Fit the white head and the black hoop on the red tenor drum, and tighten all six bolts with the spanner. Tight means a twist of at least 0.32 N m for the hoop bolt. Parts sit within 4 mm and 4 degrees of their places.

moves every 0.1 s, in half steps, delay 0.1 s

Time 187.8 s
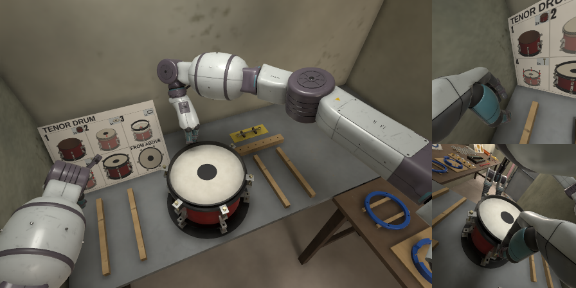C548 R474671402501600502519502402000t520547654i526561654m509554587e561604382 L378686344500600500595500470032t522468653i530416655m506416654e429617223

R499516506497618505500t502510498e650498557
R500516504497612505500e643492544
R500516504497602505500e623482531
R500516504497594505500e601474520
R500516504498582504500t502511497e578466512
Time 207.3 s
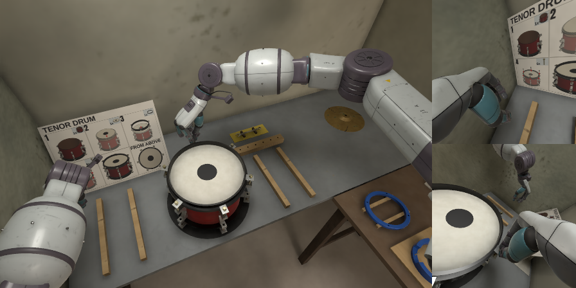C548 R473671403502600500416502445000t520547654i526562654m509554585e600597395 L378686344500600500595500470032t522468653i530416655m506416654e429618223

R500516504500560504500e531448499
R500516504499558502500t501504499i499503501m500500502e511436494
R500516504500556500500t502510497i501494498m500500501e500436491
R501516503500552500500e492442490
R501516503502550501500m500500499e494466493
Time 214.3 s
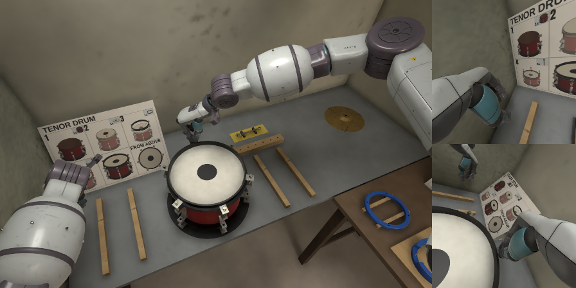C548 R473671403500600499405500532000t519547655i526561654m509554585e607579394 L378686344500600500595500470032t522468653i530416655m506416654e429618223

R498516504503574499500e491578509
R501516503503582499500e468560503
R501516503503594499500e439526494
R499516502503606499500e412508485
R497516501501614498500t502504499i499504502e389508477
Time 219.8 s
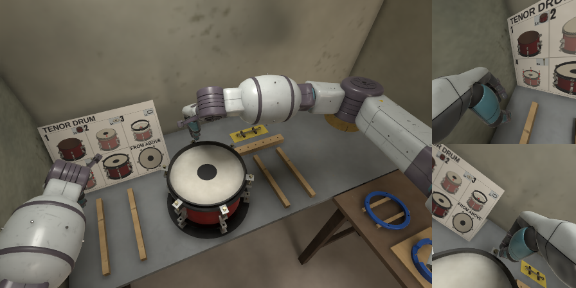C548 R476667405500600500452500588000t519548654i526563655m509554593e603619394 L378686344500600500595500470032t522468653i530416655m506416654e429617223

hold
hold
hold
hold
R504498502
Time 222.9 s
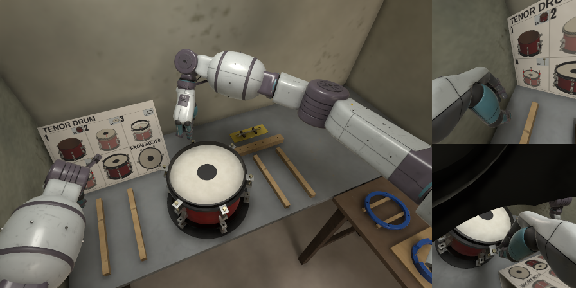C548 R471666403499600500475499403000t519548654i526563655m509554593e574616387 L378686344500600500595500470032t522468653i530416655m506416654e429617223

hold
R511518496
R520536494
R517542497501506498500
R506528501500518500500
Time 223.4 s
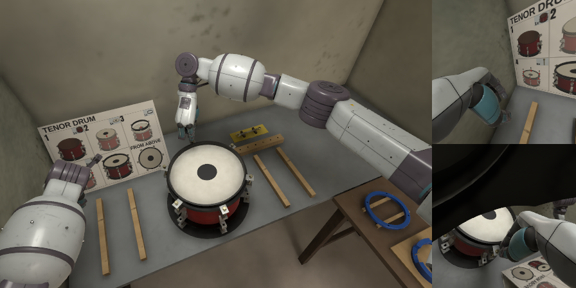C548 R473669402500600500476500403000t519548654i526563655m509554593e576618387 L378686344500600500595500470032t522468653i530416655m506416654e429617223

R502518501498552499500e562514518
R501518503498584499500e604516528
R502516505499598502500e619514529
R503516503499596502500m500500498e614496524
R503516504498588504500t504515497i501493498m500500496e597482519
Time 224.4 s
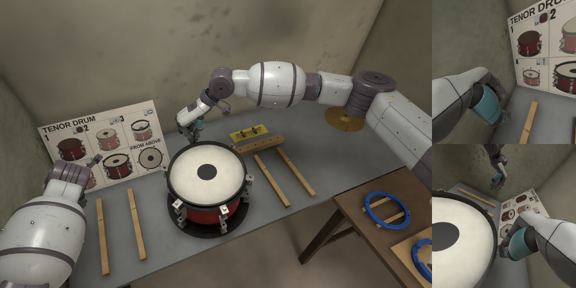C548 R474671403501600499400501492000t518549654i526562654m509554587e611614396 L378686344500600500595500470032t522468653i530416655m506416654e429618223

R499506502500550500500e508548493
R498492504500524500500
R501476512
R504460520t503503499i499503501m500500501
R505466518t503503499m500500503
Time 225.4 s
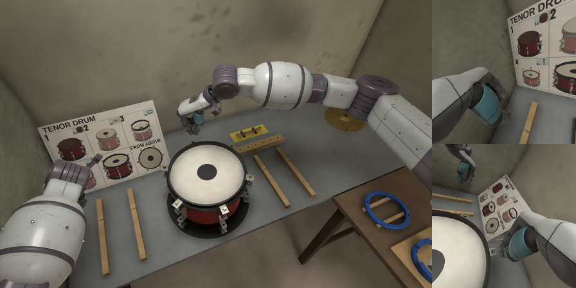C548 R474665406500600499404500526000t519549654i525565655m509554591e614618395 L378686344500600500595500470032t522468653i530416655m506416654e429617223

Rt503511497i501491497m500500497
R498502499t503511497i501490497m500500496
Ri501491497
Rt503508498i501493498m500500496
Rt503501499i500501500m500500498
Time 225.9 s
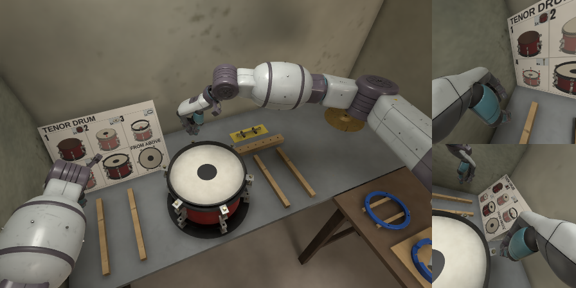C548 R474665406500600500404500526000t519551654i525565655m509554588e614618395 L378686344500600500595500470032t522468653i530416655m506416654e429617223

Rt503502499m500500501
Ri500501500m500500504
R497514492m500500505
R494534480m500500504
R494544480500504500500
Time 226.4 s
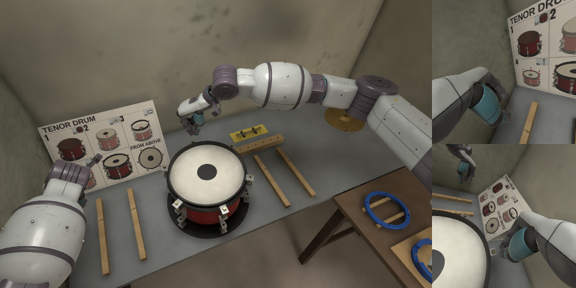C548 R474666406500600500404500527000t519548654i525563655m509554590e613618395 L378686344500600500595500470032t522468653i530416655m506416654e429617223

R498536490500510500500m500500502
R501524498500530500500e498530495
R502518501500558500500e485538493
R502518501500578500500
R500516500501584498500
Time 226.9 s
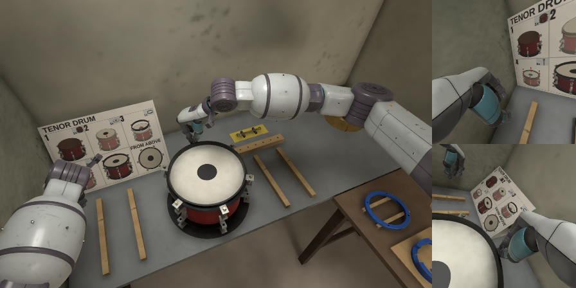C548 R473671403499600499412500547000t518548654i526563654m509554593e612625394 L378686344500600500595500470032t522468653i530416655m506416654e429617223

R499508502501566498500
R499494502502532496500t504515497i501493498m500500496
R506474505t503503500i499503501
R516460512m500500498
R516462512m500500502e515480505
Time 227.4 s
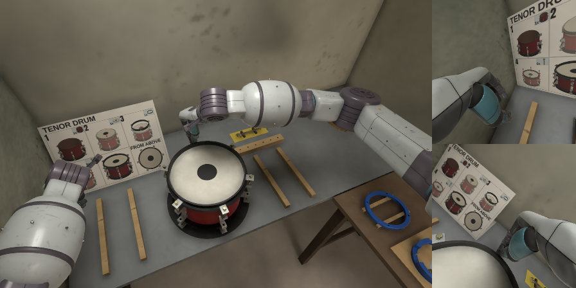C548 R474670403500600499440500580000t519549654i526562654m509554590e605626393 L378686344500600500595500470032t522468653i530416655m506416654e429618223

R510480507e507484503
Rt503503499
Ri500499500m500500501
Rt503504499i501498499
Rt503506499i501496499
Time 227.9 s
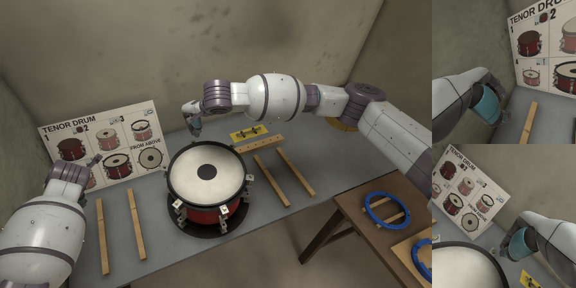C548 R476665405500600500440500580000t519549654i525565655m509554592e607623394 L378686344500600500595500470032t522468653i530416655m506416654e429617223

Rt503511497i501491497m500500497
R501500498t503511497i501490497m500500496
R496496494500490500500t503507498i501493498
R492488490500474500500i501494498m500500496
R487488485500456500500t503501500i500501500m500500499
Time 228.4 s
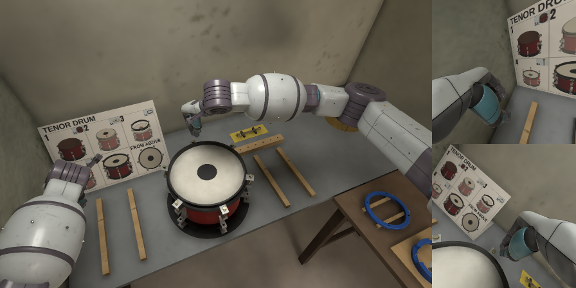C548 R476665405500600500440500580000t519551654i525565655m509554589e607623394 L378686344500600500595500470032t522468653i530416655m506416654e429617223

R483494479499442502500i500501500m500500502
R481500476499434502500m500500504e513496501
R478500476499432502500m500500504e504494502
R478498476497432501500m500500503
R479502475497430501500
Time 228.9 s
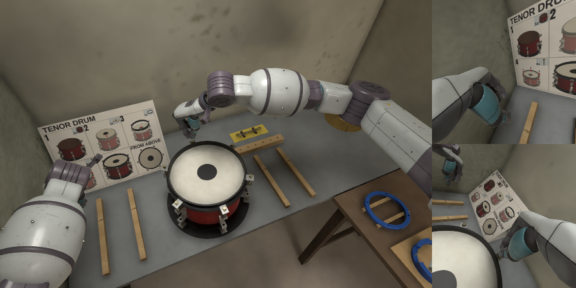C548 R471663399500600501408500539000t519548654i526563655m509554590e609622394 L378686344500600500595500470032t522468653i530416655m506416654e429617223

R479500475499430502500
R479500475499430502500
R479500475497430501500
R479502475498432499500m500501501
R477502474498432499500e433504487
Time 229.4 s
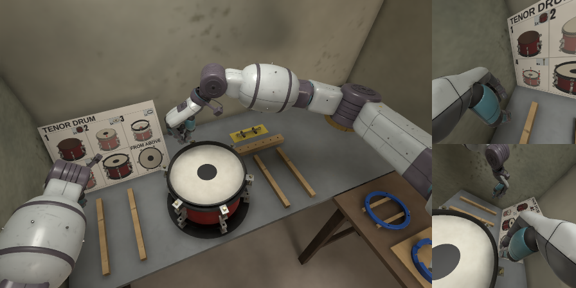C548 R467663393500600501401500483000t519548654i526563655m509554592e602624393 L378686344500600500595500470032t522468653i530416655m506416654e429617223

R478502472498430499500e423500484
R477500474498430499500e417498479
R478500472499430497500e411496474
R478498472501430498500e408490470
R480500473501430498500e405484467
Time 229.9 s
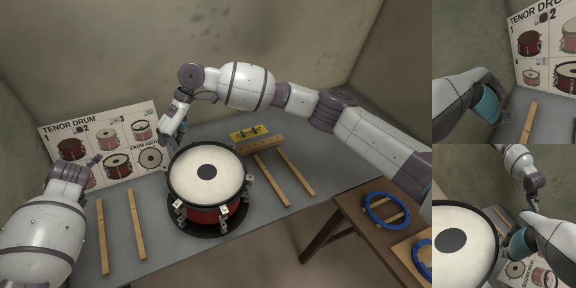C548 R461663386499600500430500429000t519548654i526563655m509555593e583625389 L378686344500600500595500470032t522468653i530416655m506416654e429617223

R479500475499432497500e401480461
R477498474499432497500e399476455
R478498472501430498500e399472451
R478500472503430497500e402470446
R478500472503430497500e404454445
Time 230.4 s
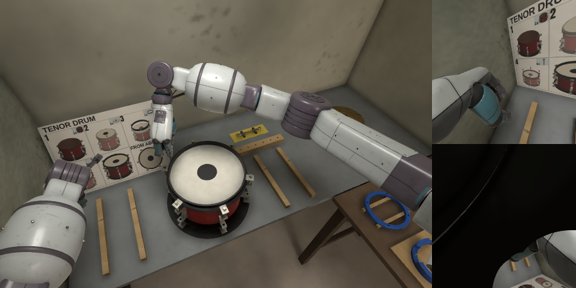C548 R455663379499600499491499400000t519548654i526563655m509555593e559620379 L378686344500600500595500470032t522468653i530416655m506416654e429617223

R479502470502430496500e411440441
R481498476502434496500e416444439
R481498478503440499500e428456442
R484508482503452499500e445466452
R489516486503466499500e459476465
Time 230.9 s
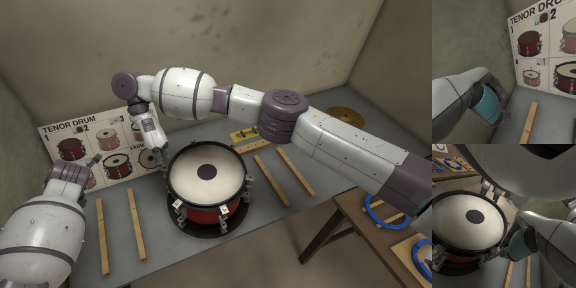C548 R450663372499600499549500413000t519548654i526563655m509555593e538609364 L378686344500600500595500470032t522468653i530416655m506416654e429617223

R496518494503480497500e477490478
Re489496490
hold
hold
hold
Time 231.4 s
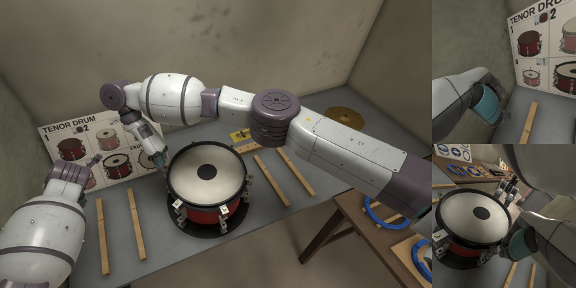C548 R449666370500600501563500422000t519548654i526563655m509555593e533606359 L378686344500600500595500470032t522468653i530416655m506416654e429617223

R498500499
hold
hold
hold
R512514508
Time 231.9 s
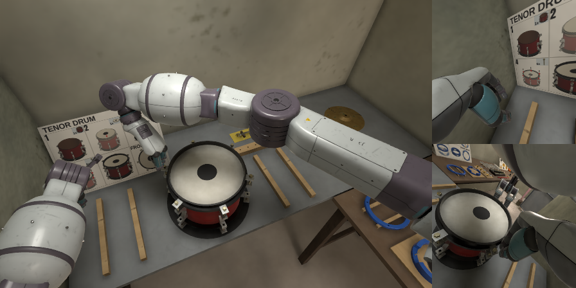C548 R448666370500600501563500422000t519548654i526563655m509555593e532606359 L378686344500600500595500470032t522468653i530416655m506416654e429617223

R521528512500502500500
R517534510498506499500
R506528505497518501500e517512517
R499520502500554500500e542508537
R500518500500592500500e582516571
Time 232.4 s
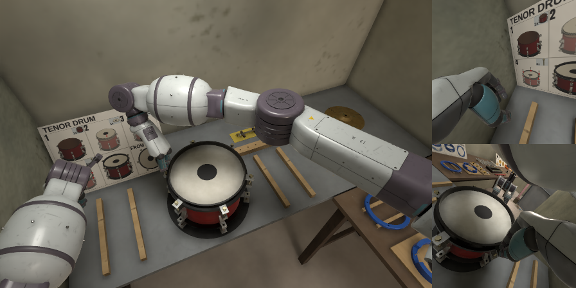C548 R451670372500600500554500416000t519548654i526563655m509555593e536608363 L378686344500600500595500470032t522468653i530416655m506416654e429617223

R498518504499614502500e615522589
R499518506497618503500e633520588
R500518504497616503500e633514579
R500518504497610503500e628504566
R500518504496600503500e612494552
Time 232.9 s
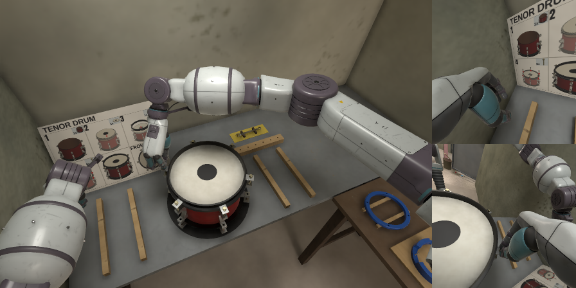C548 R451670372501600502469503405000t518549654i526564655m509555593e563609382 L378686344500600500595500470032t522468653i530416655m506416654e429617223

R500518504496588505500e592482539
R500518504496580505500e573472527
R501516503498574504500
R501518503499566502500
R503518503499562502500
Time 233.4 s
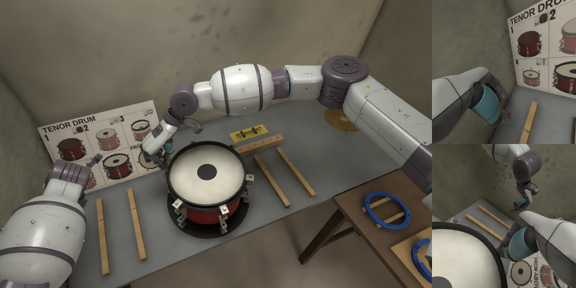C548 R450670372501600500408501461000t518548654i526563655m509555593e583601391 L378686344500600500595500470032t522468653i530416655m506416654e429617223

R503516503499560502500e514446502
R503516503499558502500e509458500
R502518501500558500500e504504502
R502518501500560500500e505544504
R501514503502562501500e497560503
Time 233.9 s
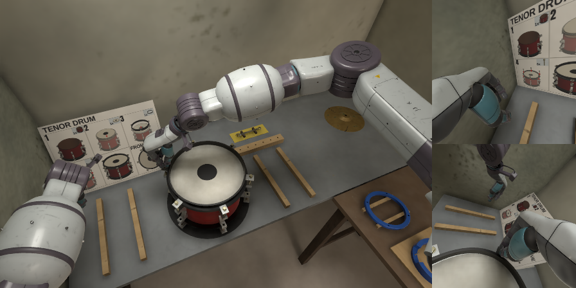C548 R450671372500600499401500513000t518549654i526562654m509555593e587592392 L378686344500600500595500470032t522468653i530416655m506416654e429617223

R501516503503566499500e484544497
R501514503501578498500e463520489
R502514501501586498500e449506483
R502516501504598497500e424506474
R504516502502612496500e403508462
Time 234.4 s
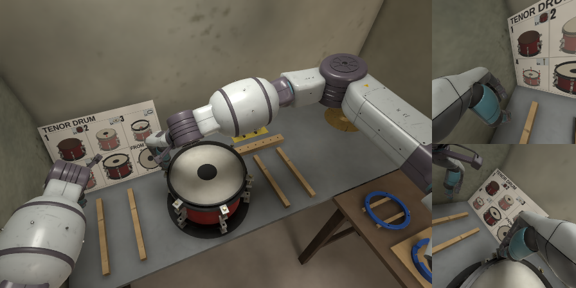C548 R450671373499600498430500572000t518550654i526563655m509555593e581599390 L378686344500600500595500470032t522468653i530416655m506416654e429617223

R504516500502620496500e390516451
R500514500504620497500e387522443
R501504498504586495500e415516454
R500492500503540495500
R499486502502476496500
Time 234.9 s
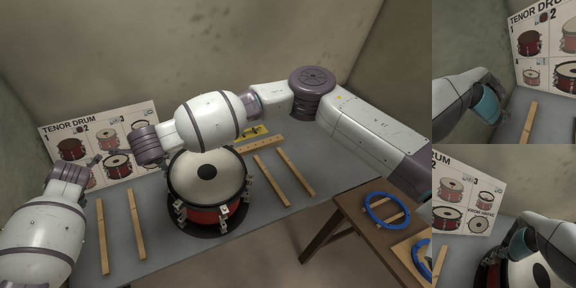C548 R451670373498600499513501599000t518548654i526563654m509555593e559602380 L378686344500600500595500470032t522468653i530416655m506416654e429617223

R503486503501420498500
R505488504501388498500t503502499i499503501
R505492503500378500500t503498499i499508501
R501496503499386502500t503494499i498512501e602500541
R498500504498400504500t502493499i499508499e583492530
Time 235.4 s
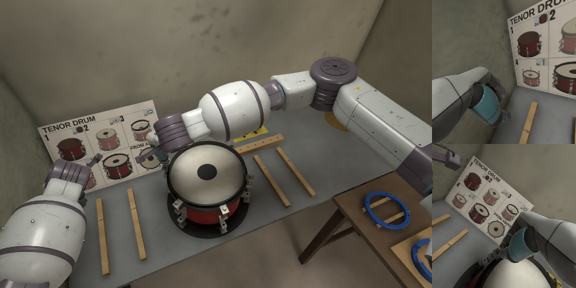C548 R451668373502600500439501579000t520547654i525566655m509555593e574600388 L378686344500600500595500470032t522468653i530416655m506416654e429617223

R497500503497410503500i499508499e563486521
R497496503497420503500t500497500
R498496504496428503500
R498498504496434503500e520512505
R496500503496434503500t500503500i500498500
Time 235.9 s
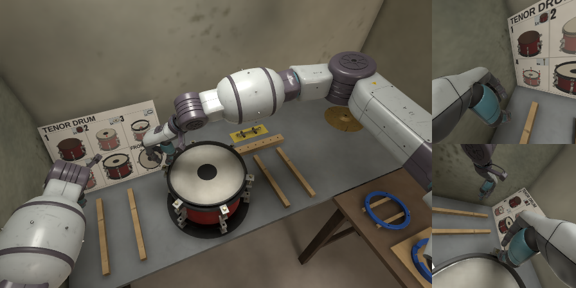C548 R451667374501600501401501517004t521541653i524576655m509555593e588599392 L378686344500600500595500470032t522468653i530416655m506416654e429617223

R495500502497434501500t500505500i500495500
R495502502497434501500t500505500
R496500500497434501500t500504500i501495500
R494498499498430499500t500504500i501495500
R495500497498424499500t500504500i501495500
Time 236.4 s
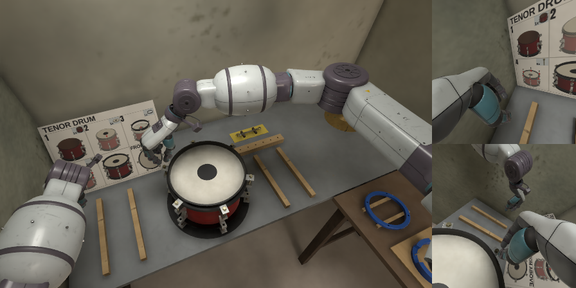C548 R450667374500600501409500459000t522546653i524570655m509555593e586606392 L378686344500600500595500470032t522468653i530416655m506416654e429617223

R494500495498420499500t500504500i501495500
R494502495499414497500t500502500i500497500
R492498494499404497500t500504499i500495499m500500499e389504449
R493498490499396497500t500509497i501490497m500499496e373492437
R494498489501388498500t501513496i502487496e365484420
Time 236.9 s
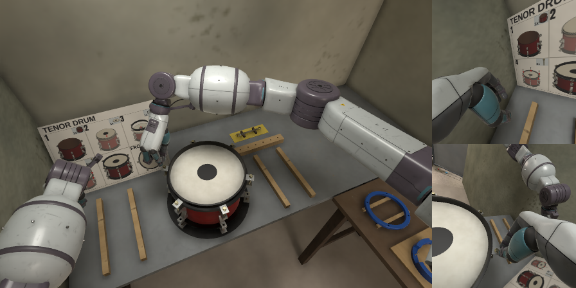C548 R449667373499600500465499406000t521549653i525566655m509555593e566614383 L378686344500600500595500470032t522468653i530416655m506416654e429617223

R497498488502388496500t501511497i502490497m500500496e364476408
R500496487502402496500t501510497i501491497m500500496e387472416
R502496490504418495500t501508498i501493498m500500496e414476429
R504498491504426495500t501506499i501496499m500500496e433472440
R503496495502448496500t500504499i500498499m500501500e455474459
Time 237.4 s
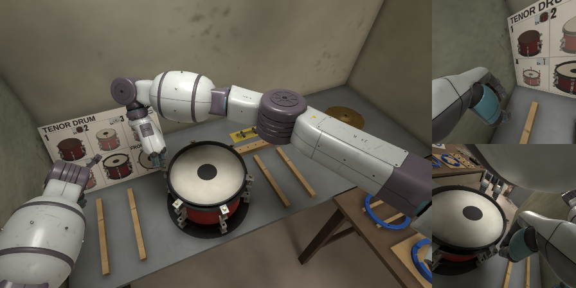C548 R449666371499600499549500413000t521549654i525564655m509554586e539610365 L378686344500600500595500470032t522468653i530416655m506416654e429617223

Rt501505499i501497499m500500502
Rt500503499i500498499m500500505
R499500502503500499500t500503499i500501500m500500505
R500500500m500500504
R504504502m500500503
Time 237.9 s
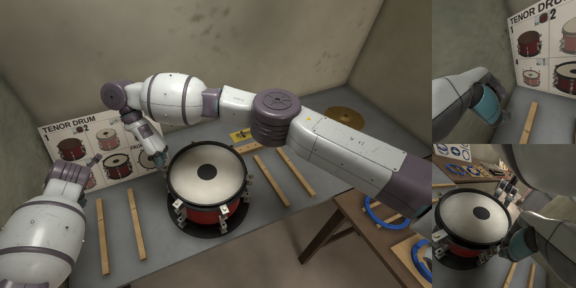C548 R449666370500600500562500422000t521548654i525564655m509554590e533606360 L378686344500600500595500470032t522468653i530416655m506416654e429618223

R512516508
R516530512500502500500
R513534510500506500500m500500501
R504526506500524500500e516510514
R497518501500562500500e546508539
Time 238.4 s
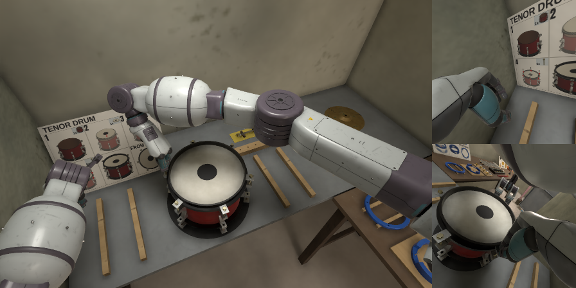C548 R451670372500600500560501420000t520548654i525564655m509554592e536609363 L378686344500600500595500470032t522468653i530416655m506416654e429618223

R499518502500598500500e585516573
R498518504497616501500e620522589
R499518506497618503500e633520588
R500518504497614503500e634514578
R498518504497608503500e627504563
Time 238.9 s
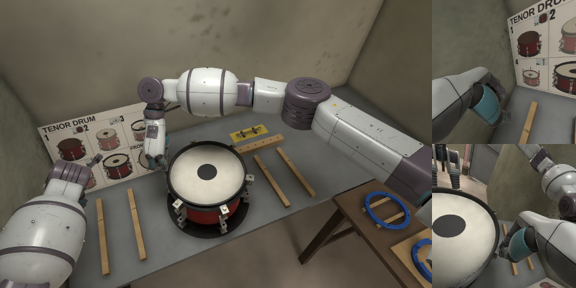C548 R451671372502600502475502403000t520548654i525564655m509554593e557610379 L378686344500600500595500470032t522468653i530416655m506416654e429617223

R498516504496598505500e609492551
R500516504497586505500e591482538
R500516504498580504500e571470527
R500516504498572504500e553460518
R501516503498564504500e539456511
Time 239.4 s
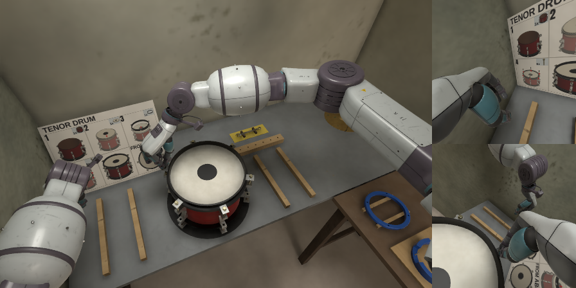C548 R450671372501600500412501452000t520548654i525563655m509554593e581604390 L378686344500600500595500470032t522468653i530416655m506416654e429618223

R503516504499560502500e522452506
R501516503499560502500
R501518503500560500500e506476501
R504518502502560501500e507516503
R503518503502562501500e501538503
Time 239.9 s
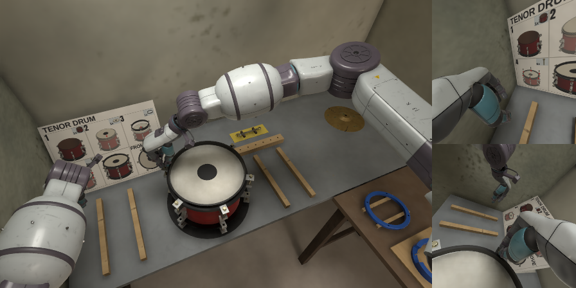C548 R450671373500600499400500505000t519548654i525564655m509554593e586592392 L378686344500600500595500470032t522468653i530416655m506416654e429618223

R503516503500562500500
R501518503501570498500
R502518501501582498500
R502518501503590499500e437502479
R502518501503602499500e419500469
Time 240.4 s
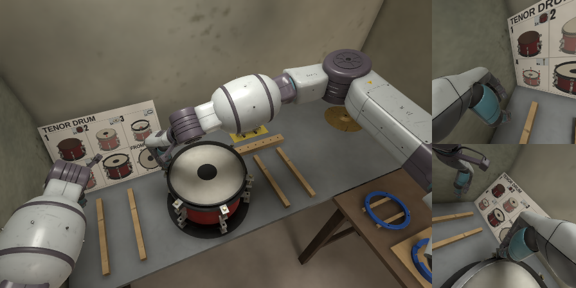C548 R450671373499600498423500564000t519549653i525564655m509554593e583597391 L378686344500600500595500470032t522468653i530416655m506416654e429617223

R502516501502614496500e399506457
R502516501502620496500e388518448
R501512498503614495500e393522446
R501500498504574495500
R501490498504522495500
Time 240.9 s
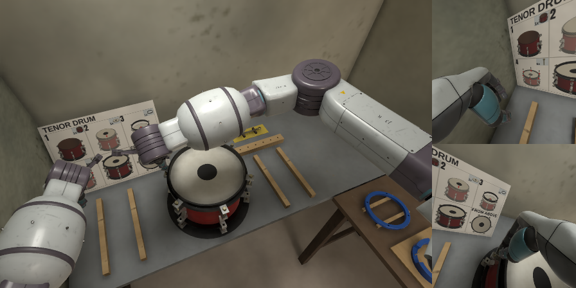C548 R451671373498600499509502600000t519548654i526563654m509554593e560598381 L378686344500600500595500470032t522468653i530416655m506416654e429617223

R501486503502456496500
R503486503501406498500
R506490505500384500500t502501500i499504501
R505494503499380502500t502497499i498512502e612500548
R501496503499390502500t502494499i499507499
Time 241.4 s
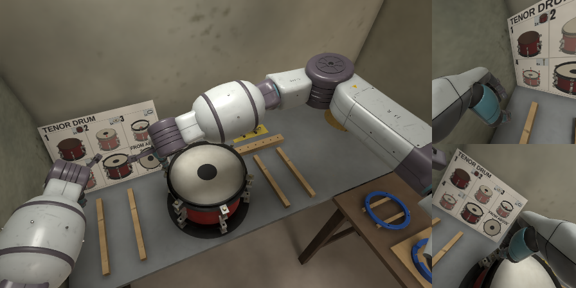C548 R451668373501600500451500587000t519547654i525564655m509554593e570597386 L378686344500600500595500470032t522468653i530416655m506416654e429617223

R497498503498404504500t502494499i499508499e574492526
R497500503497414503500i499508499
R497496503497424503500i499507500e541496512
R496496503496432503500
R496498503496434503500i500501500
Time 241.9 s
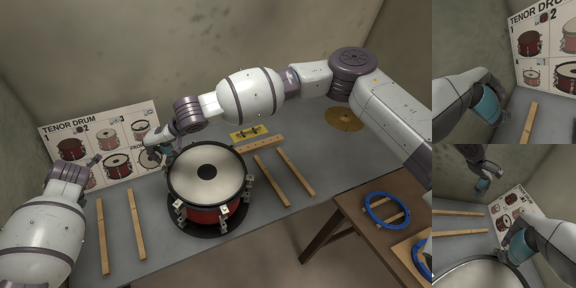C548 R451667374501600501403501526003t521541653i524575655m509554593e587595392 L378686344500600500595500470032t522468653i530416655m506416654e429618223

R496502503497434501500t500503500i500498500
R497500503497436501500t500504500i500497500
R493498501497436501500i501496500
R494498499497436501500t500503500i501496500
R495500497498432499500t500503500i501496500
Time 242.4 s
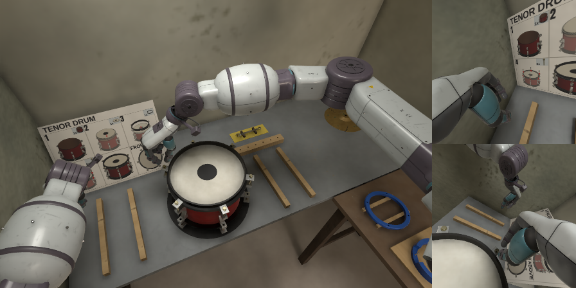C548 R450667374500600501405500468000t522545653i524572655m509554593e587602392 L378686344500600500595500470032t522468653i530416655m506416654e429617223

R495500497498426499500i500496500
R493500497498420499500t500503500i500496500
R493500497498412499500t500503500i500496500e408520461
R494500493499402497500t499503500i500496500e386506447
R493496490501394498500t499503500e370494433
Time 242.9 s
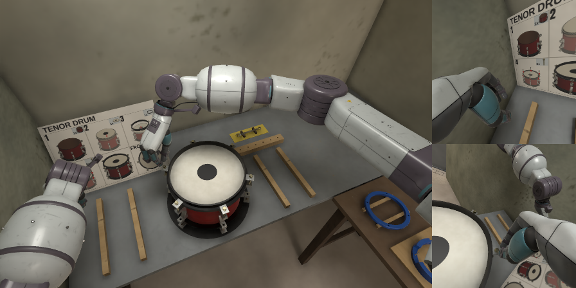C548 R449667374499600500442500418000t522548653i525567655m509554593e572613386 L378686344500600500595500470032t522468653i530416655m506416654e429617223

R495496487502388496500t500502499e360484417
R498498486502386496500t501507498i501492498m500500497e360478408
R500496487502386496500t501511496i502488496m500499496e373472403
R501496487503394495500t501512496i502487495e398468411
R502494492504432495500m500500496e438474443
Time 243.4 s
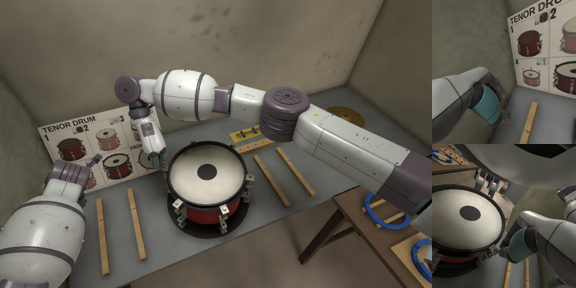C548 R449667371498600499537500407000t521549653i525565655m509554591e541609367 L378686344500600500595500470032t522468653i530416655m506416654e429617223

R502496496i502489496m500500496
Rm500500496
Rm500500496
Rm500500496
Rm500500496
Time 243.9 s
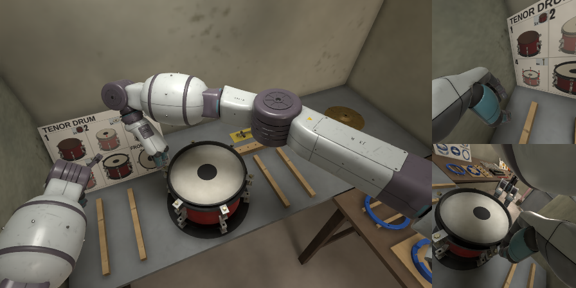C548 R449666370500600500562500422000t521550653i525565655m509554585e534606360 L378686344500600500595500470032t522468653i530416655m506416654e429617223

R497500497m500500496
Rm500501497
R498498499
Rm500502499
hold
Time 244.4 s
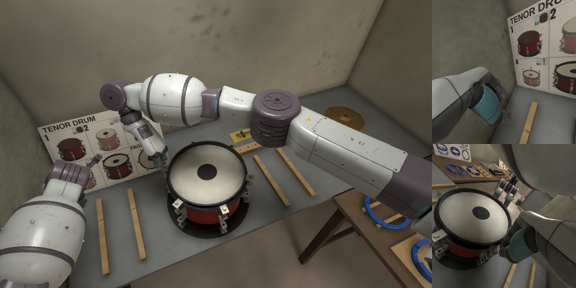C548 R449666370500600500562500422000t521550653i525564655m509555579e533606359 L378686344500600500595500470032t522468653i530416655m506416654e429617223

hold
R510514507
R518528513
R514534513500506500500
R504528506498518499500e511512510
R498518499500554500500e540508536
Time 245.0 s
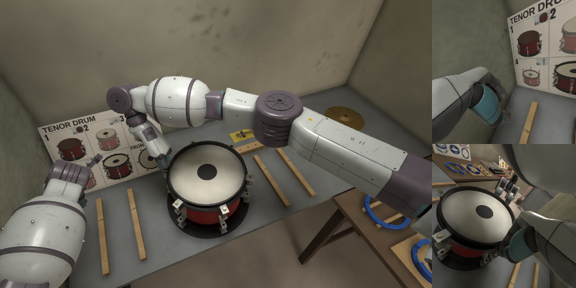C548 R451671372500600500560500420000t521550653i525565655m509556579e535609362 L378686344500600500595500470032t522468653i530416655m506416654e429617223

R497516501500590500500e581514568
R498516504499612502500e617520590
R499516506497620503500e636520592
R500516504497616503500e638516582
R500516504496610505500e629506569
